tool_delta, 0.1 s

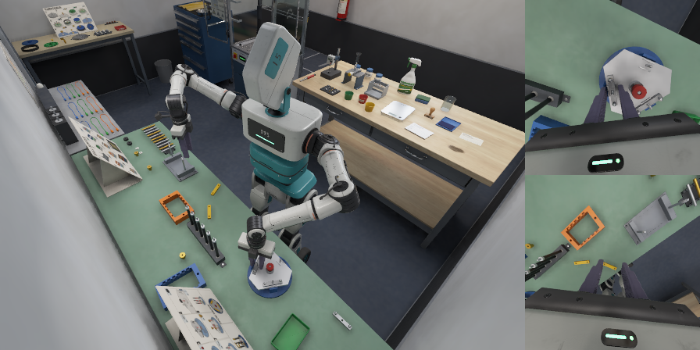R -347 824 973, 0 100 0, 10 0 99, 43. L -22 1025 516, 0 100 0, 94 0 -34, 27. Base. Camera 1935, 0 71 70, 100 0 0

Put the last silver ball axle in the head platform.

L500500487 B500500500
